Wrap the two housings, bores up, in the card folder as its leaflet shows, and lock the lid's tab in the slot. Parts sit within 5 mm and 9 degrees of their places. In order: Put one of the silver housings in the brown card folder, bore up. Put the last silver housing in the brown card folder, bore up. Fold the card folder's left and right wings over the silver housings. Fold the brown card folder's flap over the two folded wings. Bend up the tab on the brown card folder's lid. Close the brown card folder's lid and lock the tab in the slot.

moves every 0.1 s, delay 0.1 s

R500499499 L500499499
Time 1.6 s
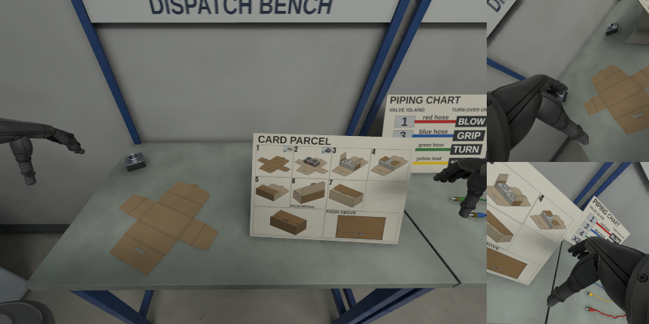C540 R610577318500600500528500596081t513490603i518589604m503589605r489590602l476588586e628549226 L404563326500600500472500404081t513510603i518411604m503411605r489410602l476412586e378533234

B505501495
B517504481
B530507466
B540509456
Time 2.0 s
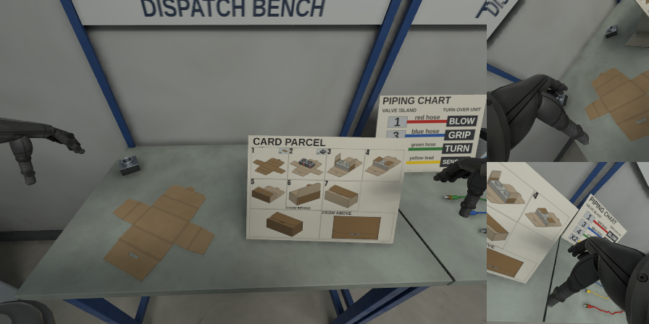C539 R610576319500600501528499596081t513490603i518589604m503589605r489590602l476588586e628549229 L404562327500600501472501404081t513510603i518411604m503411605r489410602l476412586e378533233

B542510454
B537509460
B524506473
R500497492
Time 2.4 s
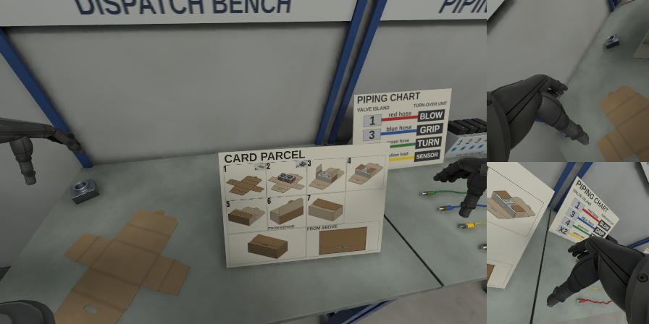C540 R610577318500600499528501596081t513490603i518589604m503589605r489590602l476588586e628549223 L404563326500600499472499404081t513510603i518411604m503411605r489410602l476412586e378533229

hold
hold
hold
hold
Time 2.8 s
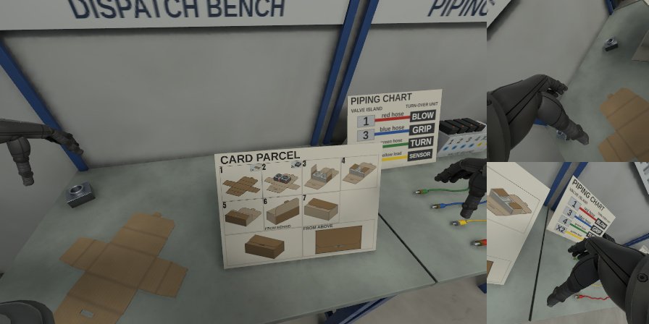C540 R610576318500600501528499596081t513490603i518589604m503589605r489590602l476588586e628549227 L404562326500600500472500404081t513510603i518411604m503410605r489410602l476412586e378533235

hold
hold
hold
hold
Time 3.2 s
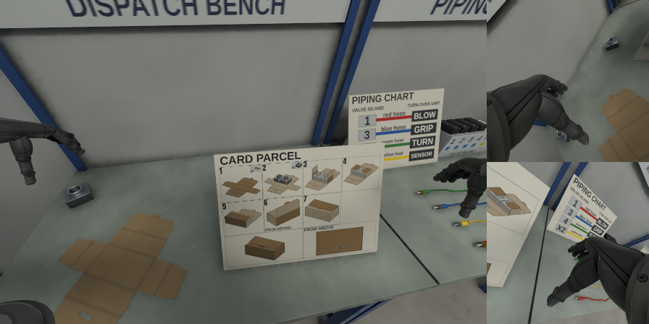C540 R610577318500600500528500596081t513490603i518589604m503589605r489590602l476588586e628549225 L404563326500600500472500404081t513510603i518411604m503410605r489410602l476412586e378533233

hold
hold
hold
Lr500503501
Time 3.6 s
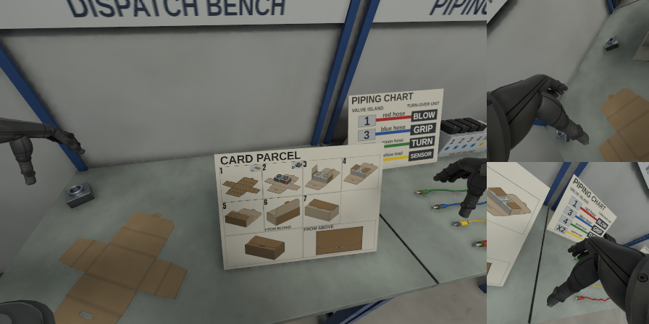C540 R610577318500600500528500596081t513490603i518589604m503589605r489590602l476588586e628549226 L404563326500600500472500404081t513510603i518411604m503410605r489410602l476412586e378533234

Li501500500m501500500r500520500l501510505
Li502500500r501549484l504536503
Lm502500500r502551462l506553484
Lr502534457l505543462
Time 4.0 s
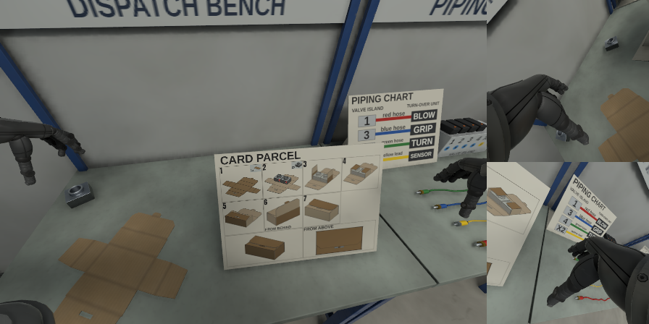C540 R610577318500600500528500596081t513490603i518589604m503589605r489590602l476588586e628549226 L404563326500600500472500404081t513510603i519411604m504411605r490446596l479436592e378533234

Ll502519462
Lr501501490
Lr500500498l500499493
L496504501500497500500r500499496
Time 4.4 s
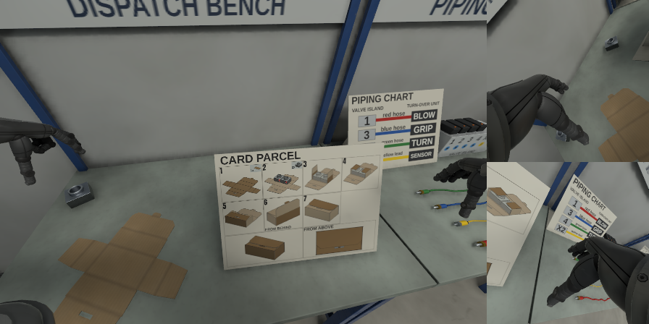C540 R610577318500600500528500596081t513490603i518589604m503589605r489590602l476588586e628549226 L404563326500600500472500404081t513511603i520411604m505411605r492467559l482467553e378533234

L484518511500490500500
L471533521500482500500
L462543527500476500500r500500499
L458547530501473500500
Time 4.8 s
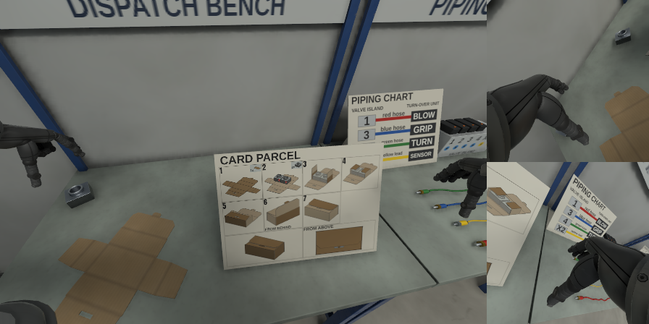C540 R610577318500600500528500596081t513490603i518589604m503589605r489590602l476588586e628549226 L398569331500600499484499401081t513511603i520411604m505411605r492466556l482467551e378532235

L457547530501473501500
L457547530501473501500
L458547530501473501500
L458548530501472501500
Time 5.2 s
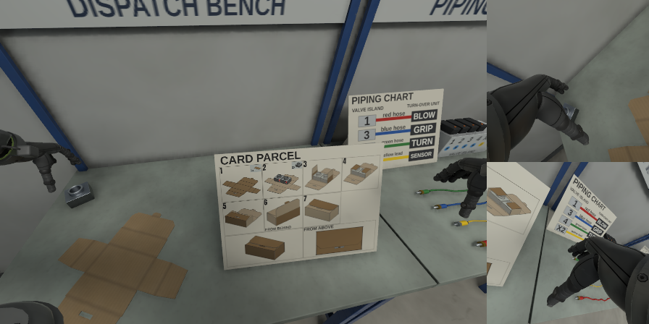C540 R610577318500600500528500596081t513490603i518589604m503589605r489590602l476588586e628549226 L384585341501600499515499401081t513511603i520411604m505411605r492466555l482467551e377531243

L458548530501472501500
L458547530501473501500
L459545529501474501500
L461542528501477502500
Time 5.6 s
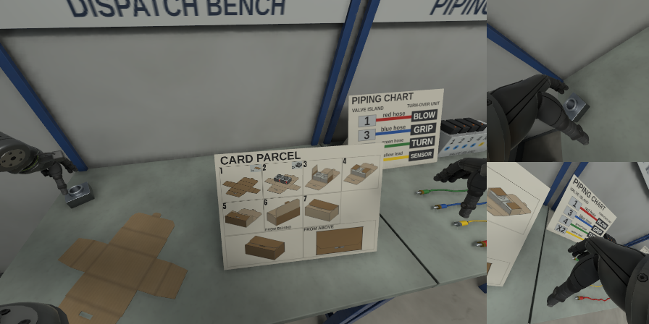C540 R610577318500600500528500596081t513490603i518589604m503589605r489590602l476588586e628549226 L370601352501600499545499410081t513511603i520411604m505411605r492466555l482467551e376537256

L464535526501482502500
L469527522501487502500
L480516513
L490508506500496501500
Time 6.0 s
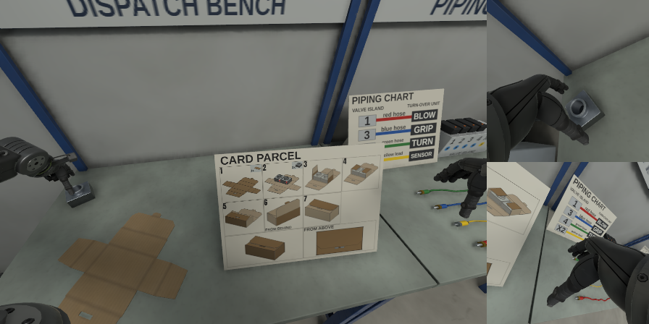C540 R610577318500600500528500596081t513490603i518589604m503589605r489590602l476588586e628549225 L359612360501600500561499421081t513511603i520411604m505411605r492466555l482467551e376546268

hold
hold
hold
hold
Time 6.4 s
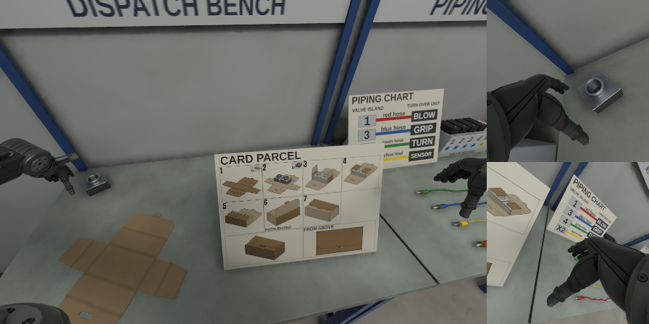C540 R610577318500600500528500596081t513490603i518589604m503589605r489590602l476588586e628549226 L357614361500600499563499422081t513511603i520411604m505411605r492466555l482467551e376549270

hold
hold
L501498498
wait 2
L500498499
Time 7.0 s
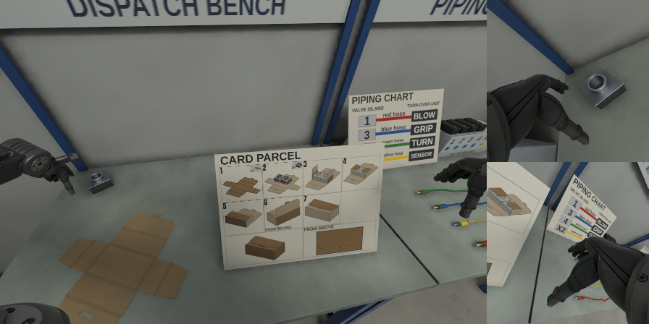C540 R610577318500600500528500596081t513490603i518589604m503589605r489590602l476588586e628549226 L357614361500600499563500422081t513511603i520411604m505411605r492466555l482467551e376549270

hold
hold
L508501514501499500500
L517503529
L523505541501498500500
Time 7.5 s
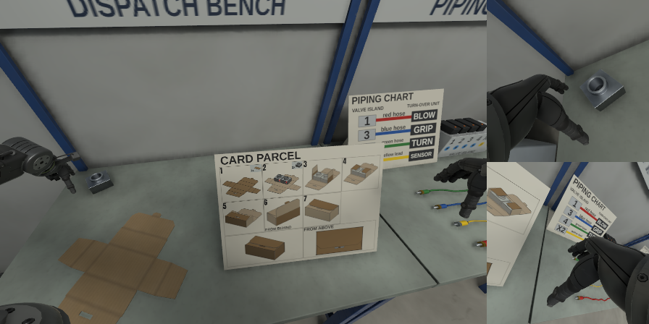C540 R610577318500600500528500596081t513490603i518589604m503589605r489590602l476588586e628549226 L358614363500600500563500423081t513511603i520411604m505411605r492466555l482467551e377549271

L524507542
L518514530
L510521515
L504523505
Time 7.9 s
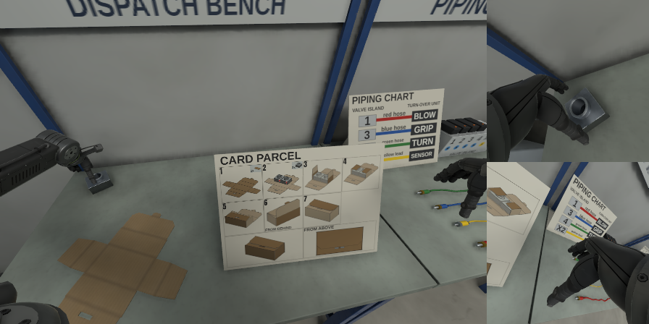C540 R610577318500600500528500596081t513490603i518589604m503589605r489590602l476588586e628549225 L365617375500600500565500424081t513511603i520411604m505411605r492466555l482467551e381559281

L501522500
L500518499
L501513499
L501507499
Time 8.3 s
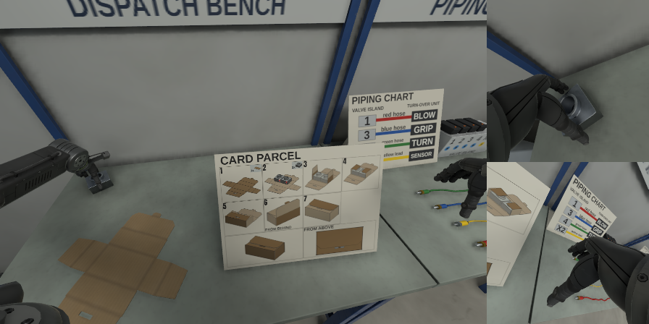C540 R610577318500600500528500596081t513490603i518589604m503589605r489590602l476588586e628549225 L366624376500600500565500424081t513511603i520411604m505411605r492466555l482467551e382563284

hold
hold
L500499499
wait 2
Lt500495501i500508501m500505500
hold
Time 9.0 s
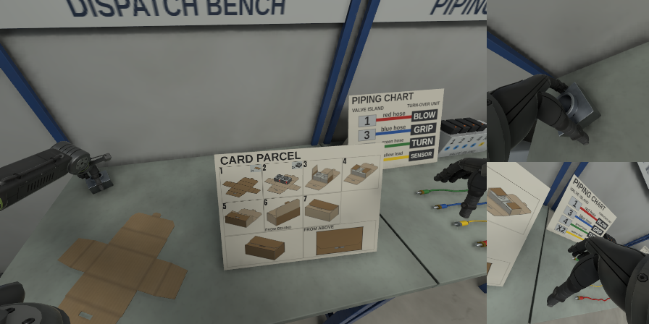C540 R610577318500600500528500596081t513490603i518589604m503589605r489590602l476588586e628549225 L366626376500600500565500424081t513511603i520411604m505411605r492466555l482467551e383563284

Li500507501m500505500
Lt500494500i500505500m500505500
Lt500494500i500505500m500505500
Lt500494500i500499500m500505500
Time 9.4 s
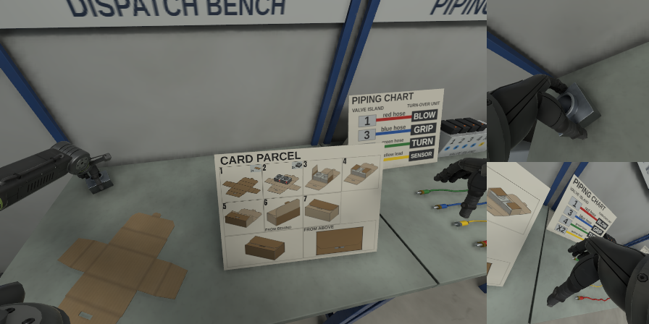C540 R610577318500600500528500596081t513490603i518589604m503589605r489590602l476588586e628549225 L366626376500600501565500424072t513503604i520420605m505417605r492466555l482467551e383563284

Lt500494500m500505500
Lt500494500m500505500
Lt500491501i500505501l500500499
Lt501474498i499515501m500514499r500500498l500500498
L500499499500499500500t503457492i499523500m499522497
Lt503453488i499525499m499525496r500500497l501500498
Lt504453487i499525498m499525495l501499498
Lr500500498
Lr500500498l500500498
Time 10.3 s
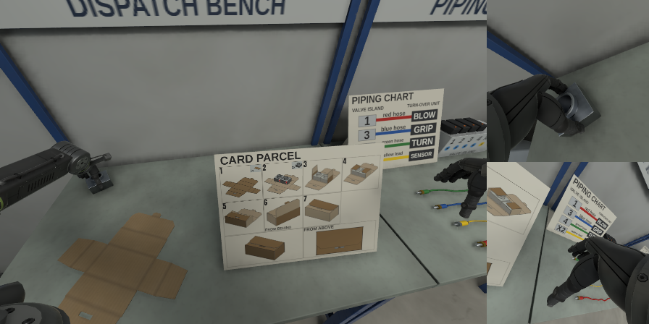C540 R610577318500600500528500596081t513490603i518589604m503589605r489590602l476588586e628549225 L366626376500600500565500424063t513496605i520421606m505421605r492466552l482466547e383564285

Lr500500498l500500498
hold
Lr500500498l500500498
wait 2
L500497499r500499498l500499499
L500493499
L500483499
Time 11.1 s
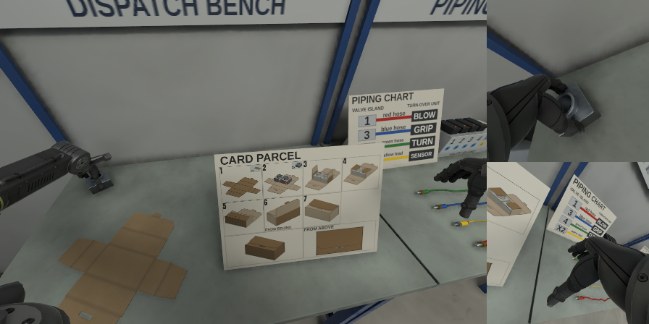C540 R610577318500600500528500596081t513490603i518589604m503589605r489590602l476588586e628549225 L366626376500600500565500424062t513496605i520421605m505421605r492466548l482466544e383564285

L501472498
L503461496501502500500
L507454492501505500500
L512460487500511500500
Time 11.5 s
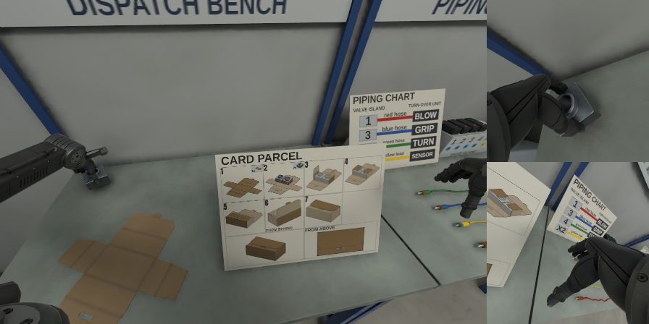C540 R610577318500600500528500596081t513490603i518589604m503589605r489590602l476588586e628549224 L366619376500600500564500423062t513496605i520421605m505421605r492465548l482465544e382561282

L515470481500517500500
L519482477500522500500m500525495r500499499l500499499
L520488475500524500500
L521491474500524500500
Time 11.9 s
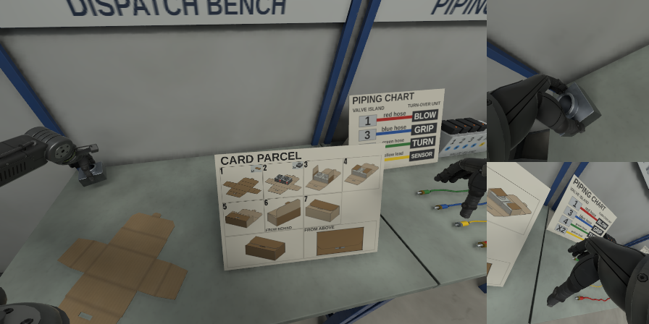C540 R610577318500600500528500596081t513490603i518589604m503589605r489590602l476588586e628549225 L371611370500600500548500413062t513496605i520421605m505421605r492465547l482465543e379554276

L521493474500524500500
L522495474500525500500e495486478
L522495475500525499500e496488479
L521495475500525499500e497489480
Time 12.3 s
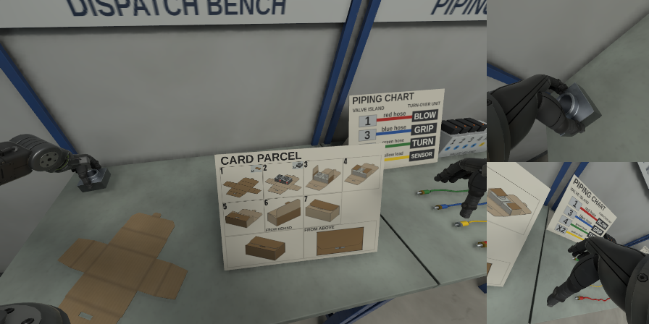C540 R610577318500600500528500596081t513490603i518589604m503589605r489590602l476588586e628549225 L378610362499600500522500402062t513496605i520421605m506421605r492464547l482464543e376547268

L521495474500525499500e498488482
L521495474500524500500e499488484
L521494475501524500500
L521495475500524500500
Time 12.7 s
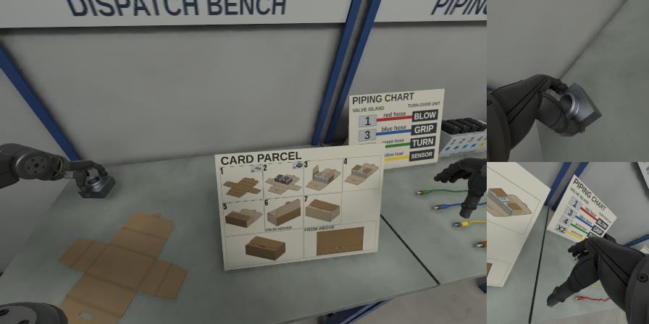C540 R610577318500600500528500596081t513490603i518589604m503589605r489590602l476588586e628549225 L384610355500600500497500400062t513496605i520421605m506421605r492464547l482464543e376543261

L522495475500525499500
L522495475500525499500
L521495475500525499500
L522495475500525499500
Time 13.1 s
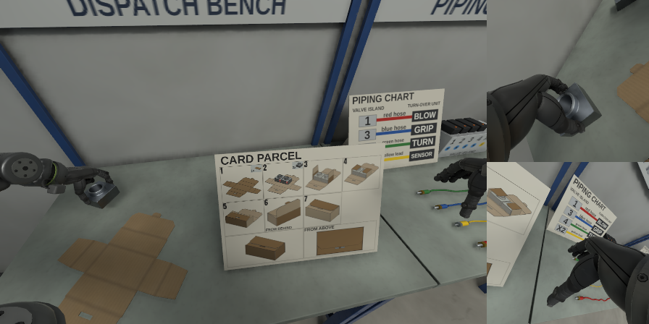C540 R610577318500600500528500596081t513490603i518589604m503589605r489590602l476588586e628549225 L391610347500600500466500406062t513496605i520421605m506421605r492464547l482464543e375540256

L521495475500525500500
L522495475500525500500
L522495475500525499500
L522495475500525499500
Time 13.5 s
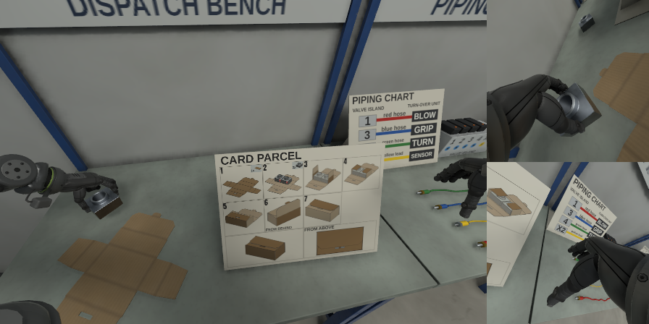C540 R610577318500600500528500596081t513490603i518589604m503589605r489590602l476588586e628549225 L398610339499600500441500419062t513496605i521421605m506421605r492464547l482464543e375541252

L521495475500525499500
L521495475500525500500
L521495475500525500500
L522495475500525500500
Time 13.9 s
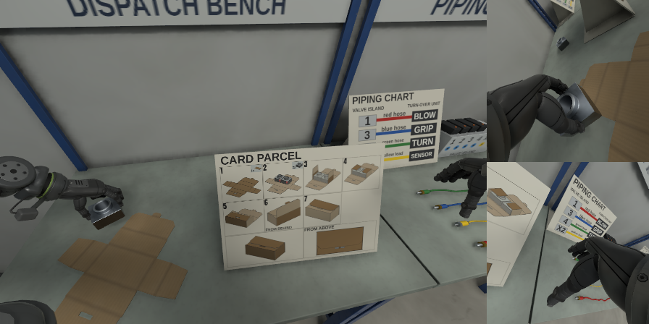C540 R610577318500600500528500596081t513490603i518589604m503589605r489590602l476588586e628549225 L403609332500600500423500436062t513496605i520421605m506421605r492464547l482464543e375542249

L522495475500524499500
L522496474499524499500
L521496474499525500500
L521495475500525500500
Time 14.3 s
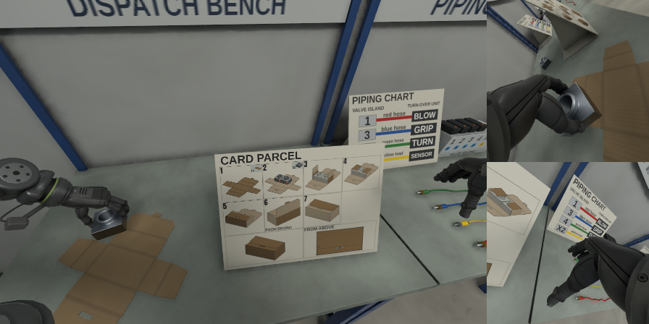C540 R610577318500600500528500596081t513490603i518589604m503589605r489590602l476588586e628549225 L411609323500600500407500463062t513496605i521421605m506421605r492464547l482464543e374543248

L521495475500525500500
L522495475500525500500
L522496474499525500500
L522497474499524499500
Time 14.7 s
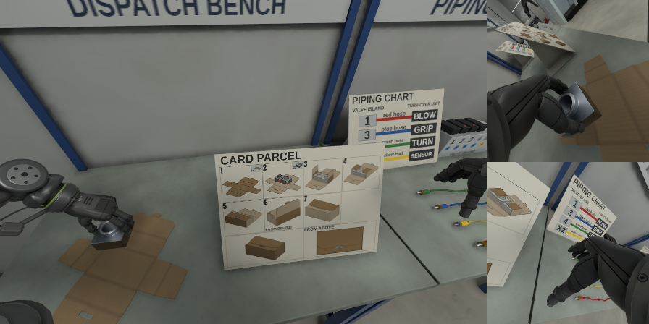C540 R610577318500600500528500596081t513490603i518589604m503589605r489590602l476588586e628549225 L418609315499600501400499491062t513496605i521421605m506421605r492464547l482464543e374544248

L522498473499523499500
L524501471500521499500
L524504471500518500500
L518503478500512500500
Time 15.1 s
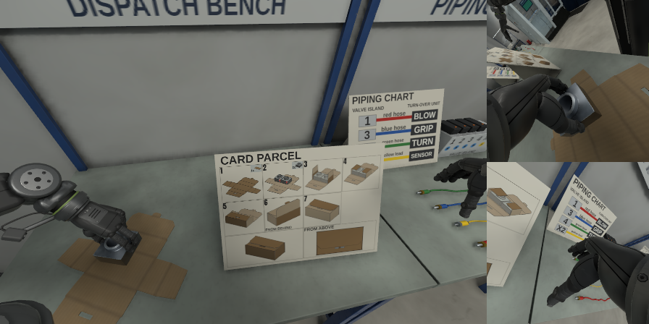C540 R610577318500600500528500596081t513490603i518589604m503589605r489590602l476588586e628549225 L425610306500600500401500517062t513496605i521421605m506421605r492464547l482464543e374544249

L511500487
hold
hold
hold
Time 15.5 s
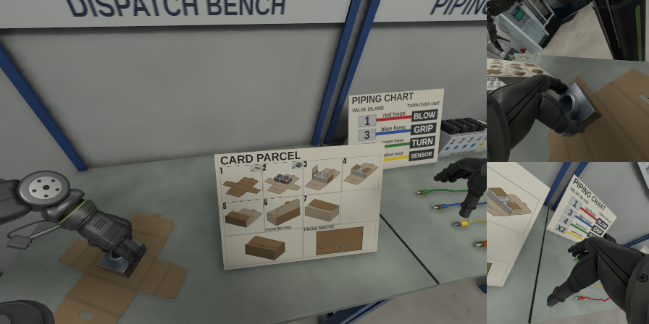C540 R610577318500600500528500596081t513490603i518589604m503589605r489590602l476588586e628549225 L429611302500600500403500525062t513496605i521421605m506421605r492464547l482464543e374544249

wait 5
L499507498500501500500
L498517497
L498523497i497525499r499499500
L498523498
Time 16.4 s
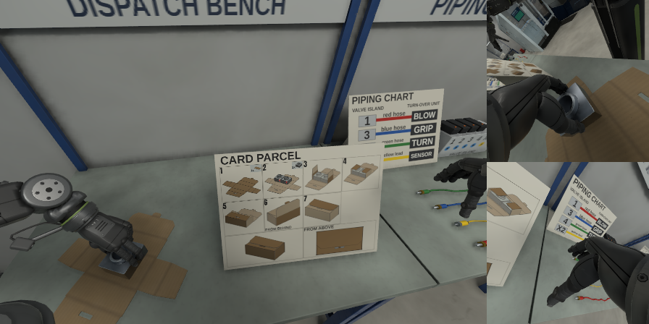C540 R610577318500600500528500596081t513490603i518589604m503589605r489590602l476588586e628549226 L428614302500600500403500525062t513496605i521421605m506421605r492464547l482464543e374544250

L500519498
L500515498
L500510498
L501506498
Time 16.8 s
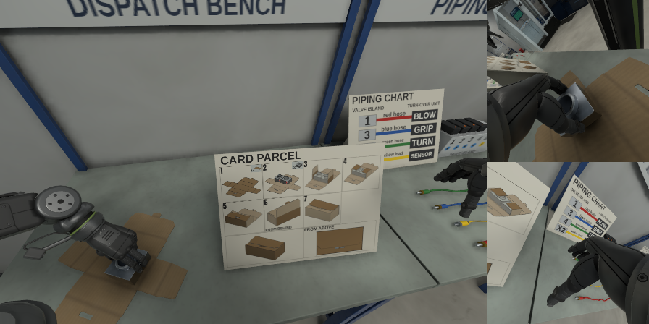C540 R610577318500600500528500596081t513490603i518589604m503589605r489590602l476588586e628549225 L428623302500600500403500526062t513496605i519421606m505421605r491464547l481464543e374545253

hold
L501498499
hold
hold
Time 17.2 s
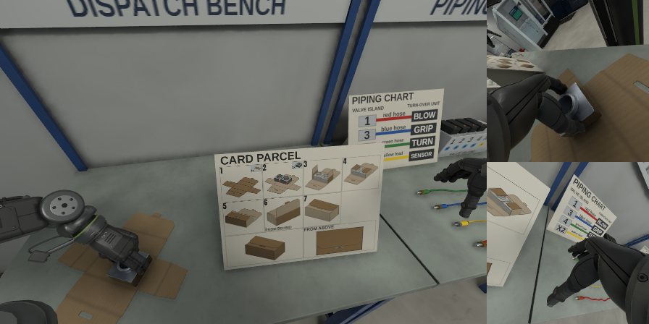C540 R610577318500600500528500596081t513490603i518589604m503589605r489590602l476588586e628549226 L428625302500600500403500526063t514497605i519421606m505421605r491464547l481464543e374546255

L500500499t501475497i499513500m500513499
L500499499t499500500i500501500m500501500
L500498499t500501500i500499500m500499500
L500497499t500501500i500498500m500498500
L500496499t500501500i500498500m500498500
L500492499t500501500i500498500m500497500
L503481502t500508499i500494500m500492500r500501503l500501503
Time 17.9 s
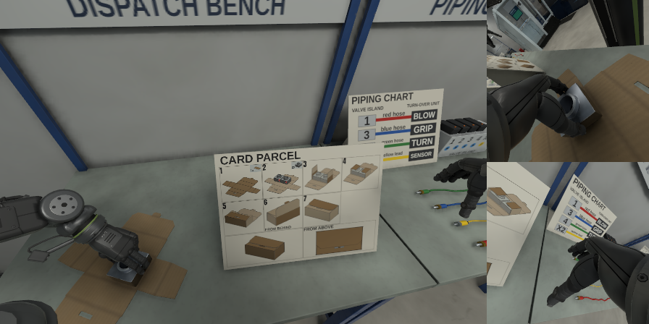C540 R610577318500600500528500596081t513490603i518589604m503589605r489590602l476588586e628549226 L428624302500600500403500526068t513500605i519419605m505419605r491464547l481464543e374546255

L507471506500499500500t500512498i500494499m500492500
L516470517500495500500i500495499r500502506l500501503
L526476529500490500500r500500503l501501504
L535484540500486500500t499501500r500499503l501501503
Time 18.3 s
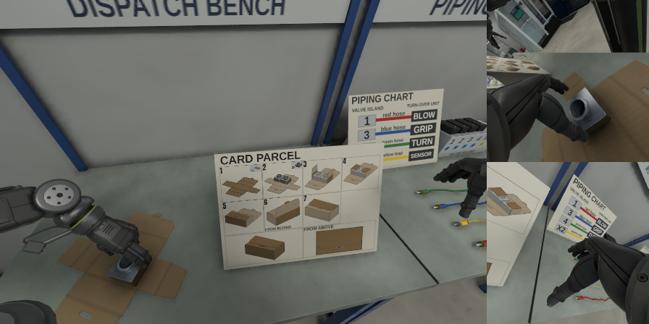C540 R610577318500600500528500596081t513490603i518589604m503589605r489590602l476588586e628549226 L430617305500600500403500524081t513510603i519412605m505411605r491465550l481466545e374545254

L541491547500483500500r500500502
L545495551500482499500r500500502l500500501
L547497552501482499500l500500501
L547497552501482499500r500500501
